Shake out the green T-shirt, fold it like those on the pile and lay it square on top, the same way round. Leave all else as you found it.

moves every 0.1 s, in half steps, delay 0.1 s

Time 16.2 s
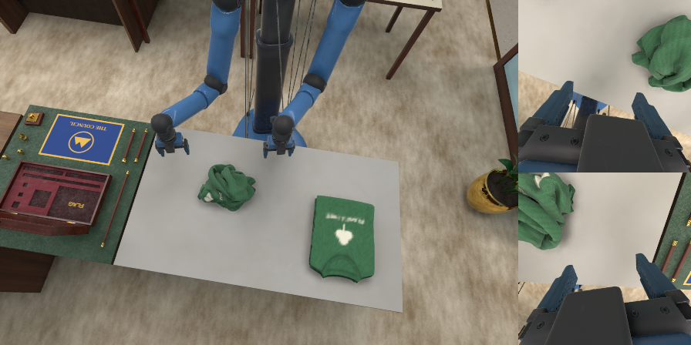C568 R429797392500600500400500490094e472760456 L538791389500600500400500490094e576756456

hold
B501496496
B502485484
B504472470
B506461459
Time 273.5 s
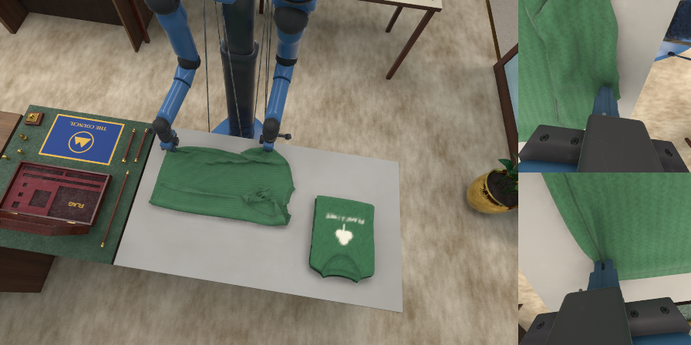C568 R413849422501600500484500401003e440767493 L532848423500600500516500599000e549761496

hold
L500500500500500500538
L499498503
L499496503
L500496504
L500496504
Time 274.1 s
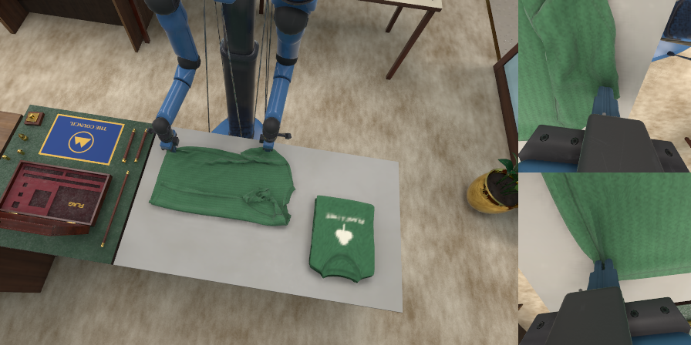C568 R413849422501600500484500401003e440767493 L532847423500600500516501599013e549760497

L500494504502502499500
L500494504
L500496504
L500496504
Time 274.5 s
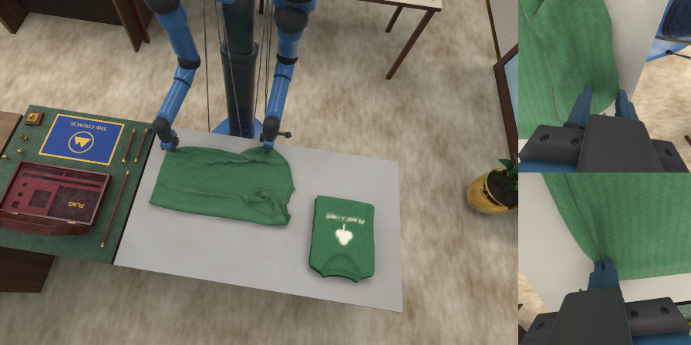C568 R413849422501600500484500401003e440767493 L532846425500600500516500599038e549760497

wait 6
L499500498
hold
hold
L502502499
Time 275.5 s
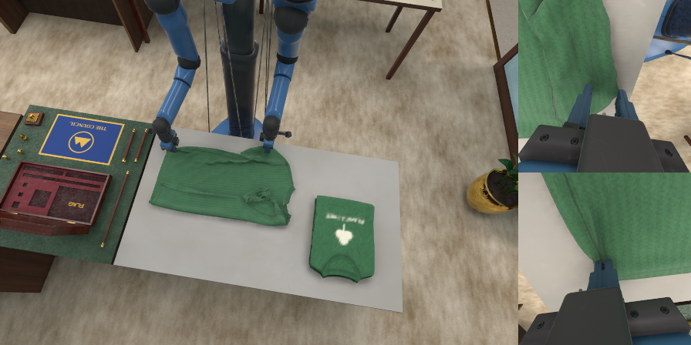C568 R413849422501600500484500401003e440767493 L532846425500600500516500599038e549760498

L502504499
L503506498
L504508500
L505508501
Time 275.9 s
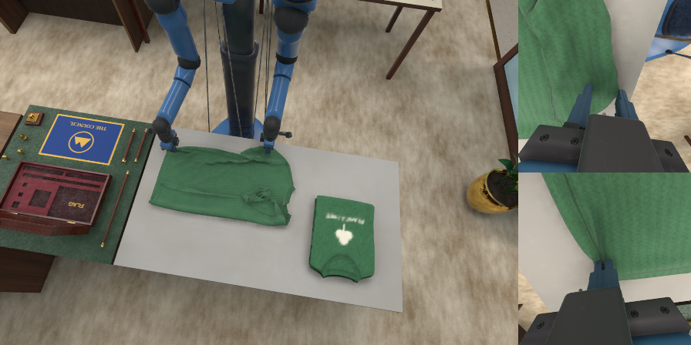C568 R413849422501600500484500401003e440767493 L533847425500600500516500599038e549760498

L506508499
L503506498
L502504499500498500500
hold
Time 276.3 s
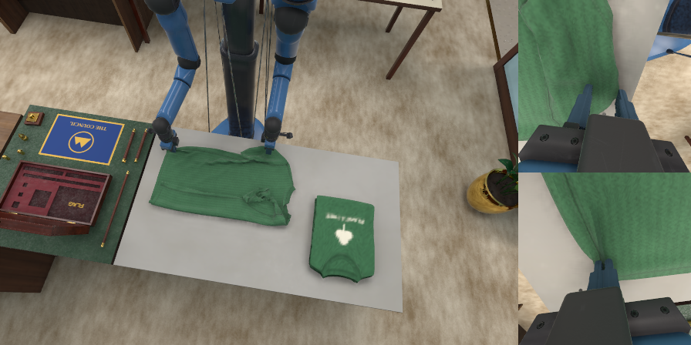C568 R413849422501600500484500401003e440767493 L534849425500600500516500599038e547760498

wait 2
L500502500
L500504500
L500506500
L500506500
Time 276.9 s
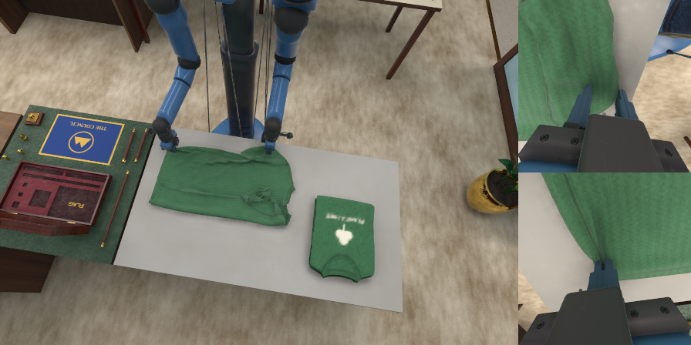C568 R413849422501600500484500401003e440767493 L534849425500600500516500599038e547760497

hold
hold
hold
L500506500
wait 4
L500504500500500500490
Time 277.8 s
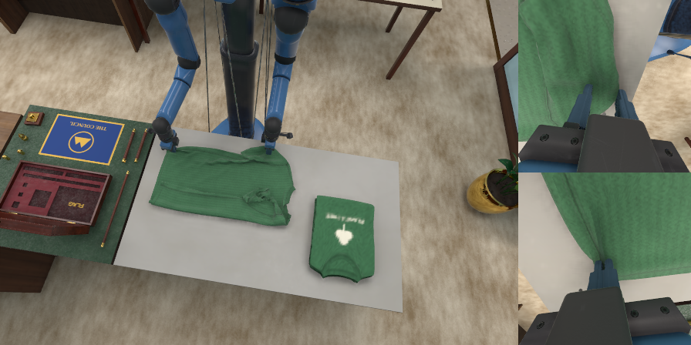C568 R413849422501600500484500401003e440767493 L534849425500600500516500599038e547760498

L500506500500500500490
L500506500502500499490
L500504500502500499490
L501506502502500499490
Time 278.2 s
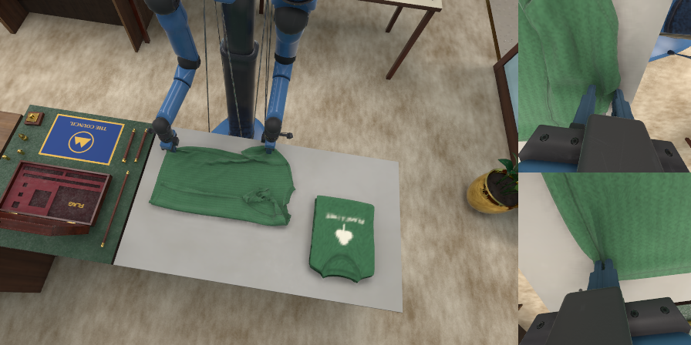C568 R413849422501600500484500401003e440767493 L534849425500600499516501599028e547760498

L501506502502500499490
L501506502502500499490
L501506502502500499490
L501504502502500499491
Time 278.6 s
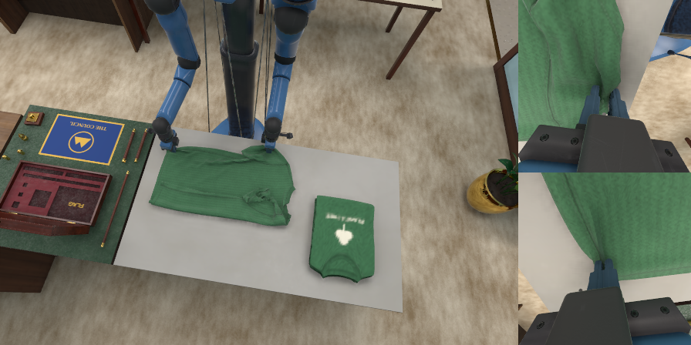C568 R413849422501600500484500401003e440767493 L534849425500600500515500599018e547760498

L501506502502500499491
L501506502502500499491
hold
L501506502500500500495
L499504503500502500495
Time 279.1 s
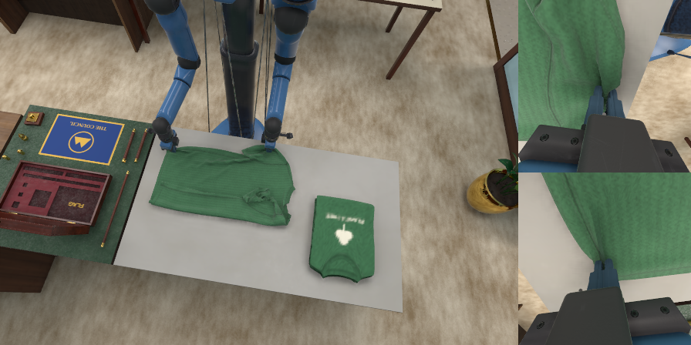C568 R413849422501600500484500401003e440767493 L534849424500600500515500599009e547760497

L499504503502502499495
L501506502502500499500
hold
hold
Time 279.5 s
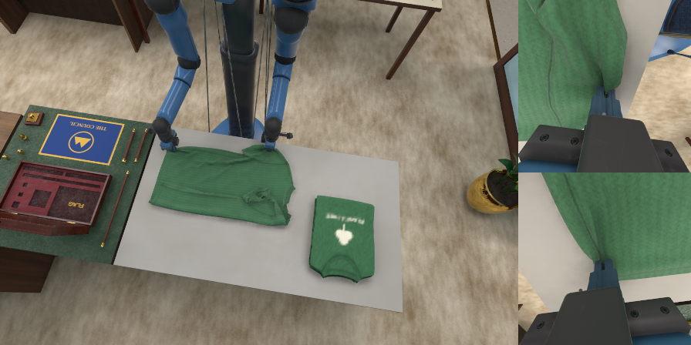C568 R413849422501600500484500401003e440767493 L534849425500600500516500599004e547760498

L500504500502500499490
hold
hold
hold
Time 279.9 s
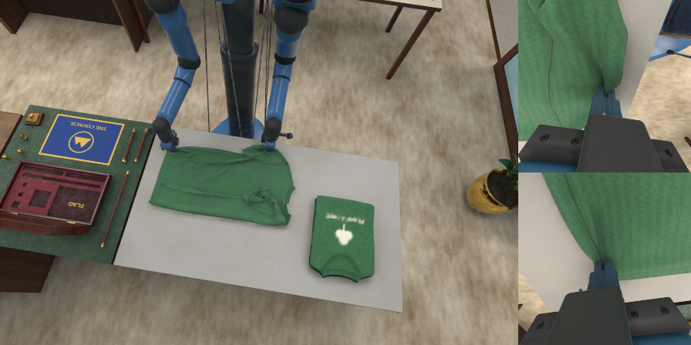C568 R413849422501600500484500401003e440767493 L534849425500600500516500599004e547760497

L501506502
hold
L500506500
L501506497
L500506496
hold
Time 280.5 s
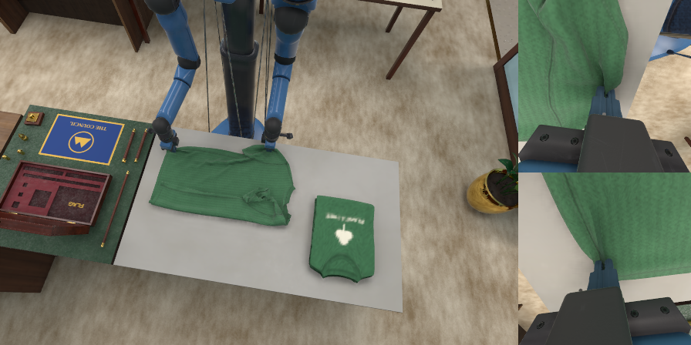C568 R413849422501600500484500401003e440767493 L534849424500600500516500599004e547761497

L500504496
L499504494
L499506494
L499504494
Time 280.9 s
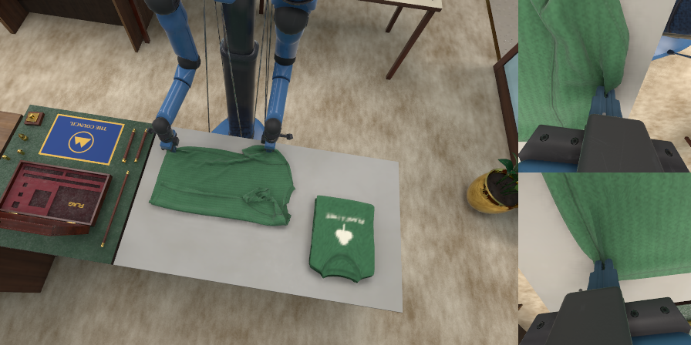C568 R413849422501600500484500401003e440767493 L534849423500600500516500599004e547761496

hold
hold
L499506498
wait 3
L500504500
hold
hold
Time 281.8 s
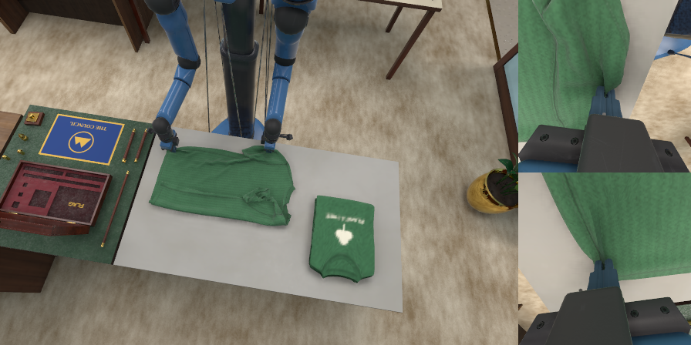C568 R413849422501600500484500401003e440767493 L534849423500600500516500599004e547761496

R499502498 L500498496
R499498498503500501500 L498490492
R498492497504500500500 L498478488
R500488496506500499500 L497468483502500499500
R499486494506500499500 L498464480
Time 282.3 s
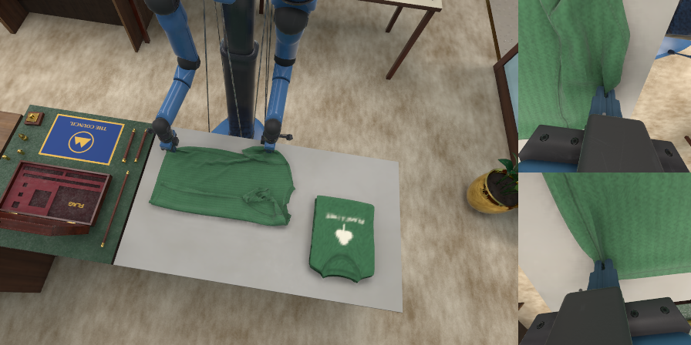C568 R412848421501600502484502401003e439768492 L534846421500600500516500599004e547761495

R498484492507500501500 L497464479502500499500
R498484492509500500500 L495464475504500500500
R498486492508498498500 L496466472
R497488490506498499500 L496470472
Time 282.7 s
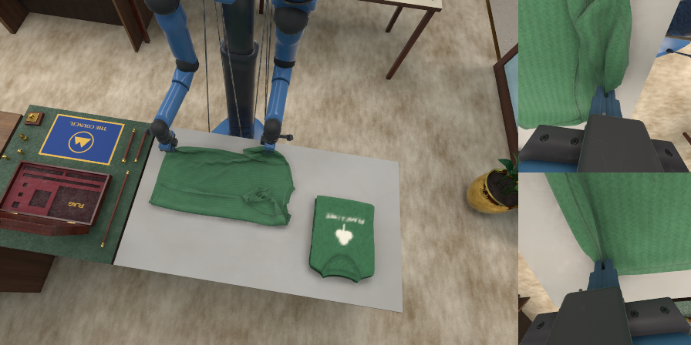C568 R412845420501600507484507402003e438768489 L533839417500600502516498599004e546763492

R498488488506500499500 L495472471502500499500
R498490488509500500500 L494474469503500498500
R498490485509500500500 L495474466504500500500
R497490483508500498500 L495474464
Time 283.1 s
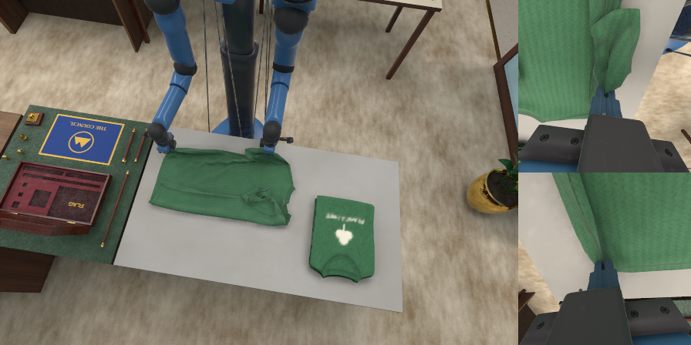C568 R412842417502599513485513402003e436769483 L532831409501600504516496599004e545765484

R496490481506500499500 L494474462504500500500
R497494483506500499500 L493476460
R497496483508500498500 L493480460503500498500
R497498483508500498500 L493486460
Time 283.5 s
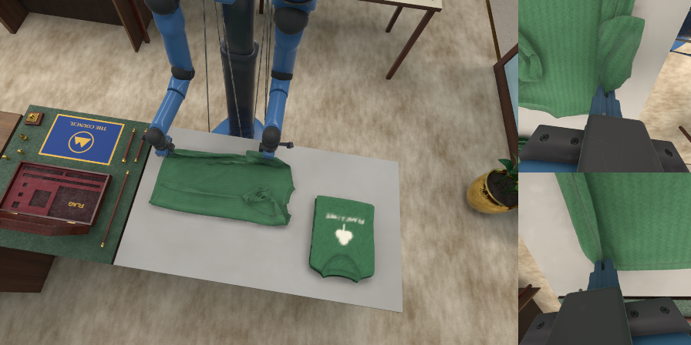C568 R411840413503598518485519403003e434769476 L530826400501600507516493599004e543768474

R497498483506500499500 L492490461503500501500
R497500483506500499500 L493496460504500500500
R497502483506500499500 L493502460504500500500
R497502483506500499500 L493508460504500500500
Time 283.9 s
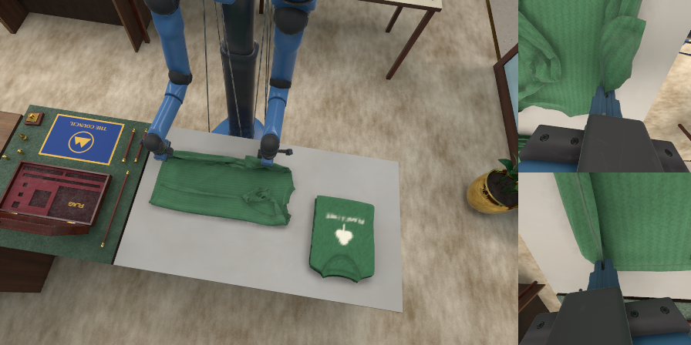C568 R410840409504597523485524404003e432769470 L529824391502600509516491598004e541769463

R497502483506500499500 L493512460504500500500
R497502483506500499500 L493516460503500498500
R496502481504500500500 L494520462503500498500
R496504481504500500500 L493520463504500500500
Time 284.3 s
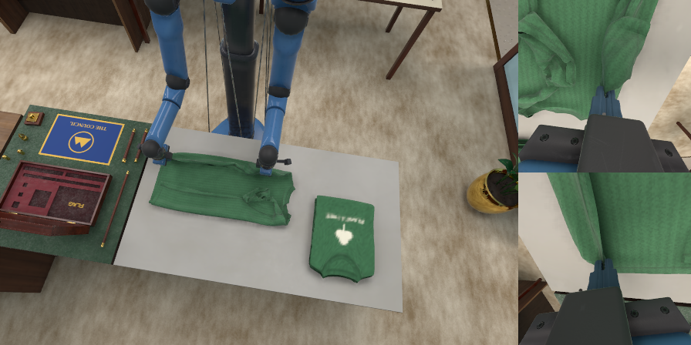C568 R410841405505596528485528405003e430768463 L527828382502599513516487598004e539769452

R497504483506500499500 L493520463504500500500
R497504483506500499500 L494524465504500500500
R497506483506500499500 L495524466504500500500
R498506485504500500500 L497524470
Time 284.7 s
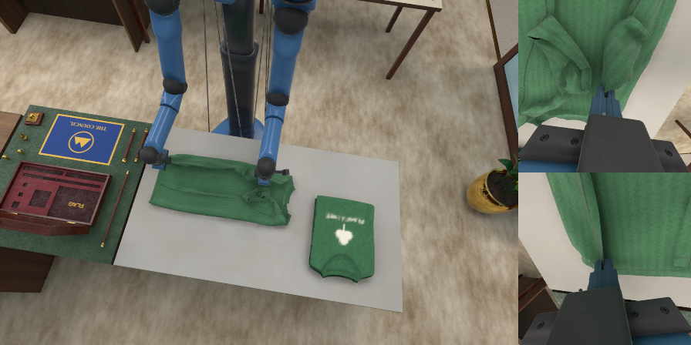C568 R409842401505595532485533407003e428766456 L526833374503599517516483597004e537767442

R498506488504500500500 L497522474502500499500
R498506492 L497518483502500499500
R499504494502500499500 L497512490502500499500
L500506496
